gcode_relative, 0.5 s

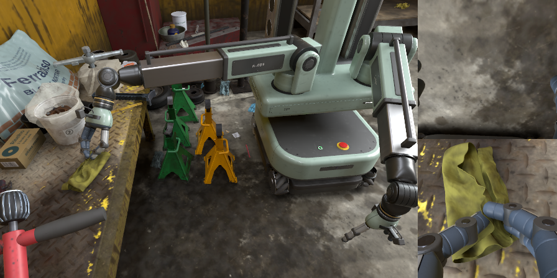R 353 -891 478, 68 -29 -68, -47 -88 -10, 4, tips 0 -6 144, 12 4 143, -12 25 149. L 566 -18 196, 0 0 -100, 0 -100 0, 126, tips 0 75 145, 12 -74 147, -12 -74 147. Camera 916 -546 1024, -73 3 -68, 8 100 -4

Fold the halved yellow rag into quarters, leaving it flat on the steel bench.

T1 G91 G1 X-1.6 Y-2.0 Z-2.6 A-5.5 B3.1 C1.3 S1.4
